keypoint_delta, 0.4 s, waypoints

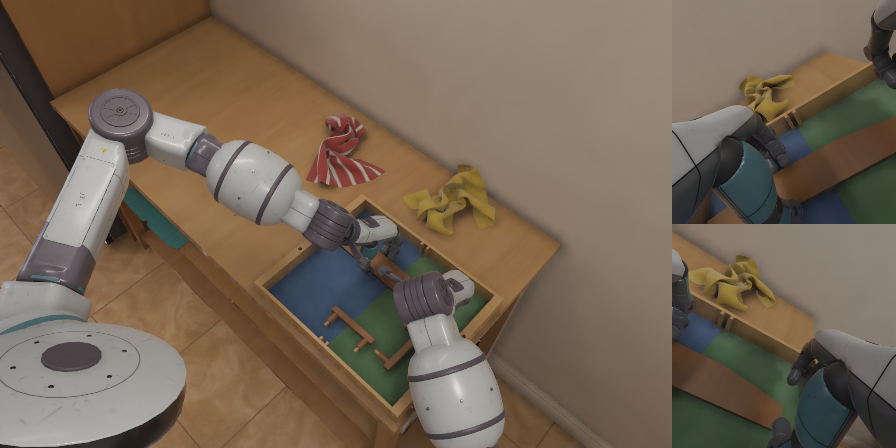R 220 1061 536, 0 100 0, 78 0 62, 29, tips 24 24 134, 25 92 135, 8 55 93. L 92 1085 682, 8 100 -5, -73 3 -68, 46, tips 22 -23 153, 30 -89 155, 6 -90 154. Base. Camera 1114, -1 81 59, 100 1 0

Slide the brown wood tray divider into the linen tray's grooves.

R515505515t500500501i500500500m500500499 L514502514504500504497500498t500498500i500500500m500501500 B500500500
